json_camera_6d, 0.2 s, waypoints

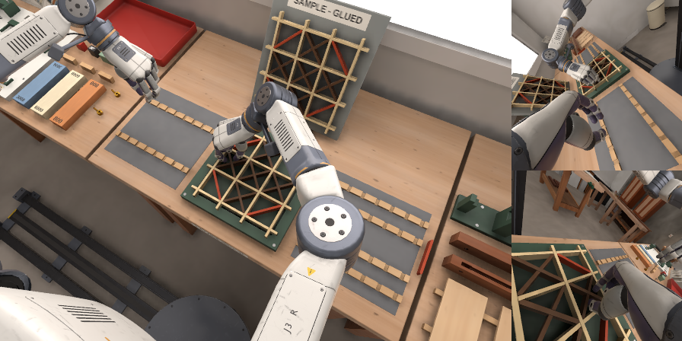R -68 -34 814, -5 47 88, -99 8 -10, 6, tips 15 32 124, 15 62 126, 7 43 72, -9 41 65, -21 39 58. L -284 -197 789, 6 45 89, -86 -43 27, 17, tips 15 -31 124, 24 -62 125, 6 -62 125, -10 -40 66, -21 -39 59. Camera 740, -5 -45 -89
{"right": {"position": [-0.068, -0.034, 0.814], "rotation": [0.118, 0.880, -0.461, -0.992, 0.083, -0.096], "gripper": 0.006, "thumb": [0.015, 0.032, 0.124], "index": [0.015, 0.062, 0.126], "middle": [0.007, 0.043, 0.072], "ring": [-0.009, 0.041, 0.065], "little": [-0.021, 0.039, 0.058]}, "left": {"position": [-0.284, -0.197, 0.789], "rotation": [-0.504, 0.784, -0.363, -0.862, -0.429, 0.270], "gripper": 0.017, "thumb": [0.015, -0.031, 0.124], "index": [0.024, -0.062, 0.125], "middle": [0.006, -0.062, 0.125], "ring": [-0.010, -0.040, 0.066], "little": [-0.021, -0.039, 0.059]}}

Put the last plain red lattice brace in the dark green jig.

{"right": {"position": [-0.067, -0.036, 0.807], "rotation": [0.118, 0.880, -0.460, -0.992, 0.083, -0.096], "gripper": 0.006, "thumb": [0.015, 0.032, 0.124], "index": [0.015, 0.061, 0.125], "middle": [0.006, 0.043, 0.074], "ring": [-0.009, 0.041, 0.066], "little": [-0.020, 0.039, 0.059]}, "left": {"position": [-0.284, -0.197, 0.789], "rotation": [-0.504, 0.784, -0.363, -0.862, -0.429, 0.270], "gripper": 0.016, "thumb": [0.015, -0.031, 0.124], "index": [0.024, -0.063, 0.125], "middle": [0.006, -0.062, 0.125], "ring": [-0.010, -0.040, 0.066], "little": [-0.021, -0.039, 0.059]}}
